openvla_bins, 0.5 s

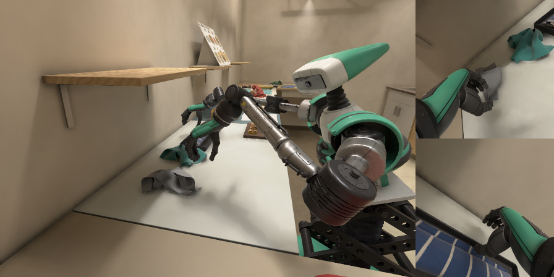R -91 -74 1220, -25 89 38, -94 -32 15, 56, tips 15 11 124, 21 83 125, 4 83 125, -12 83 122, -27 85 109. L -11 56 729, 0 94 33, 97 8 -24, 32, tips 15 -23 124, 21 -70 125, 4 -70 125, -13 -70 121, -28 -73 109. Base. Camera 406, 0 -94 -33

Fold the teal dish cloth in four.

172 127 89 126 118 114 149 128 128 128 128 128 128 128 128 128 128 128 128 128 128 128 128 128 128 128 128 128 85 128 128 128 128 128 128 128 128 128 128 128 128 128 128 128 128 128 128
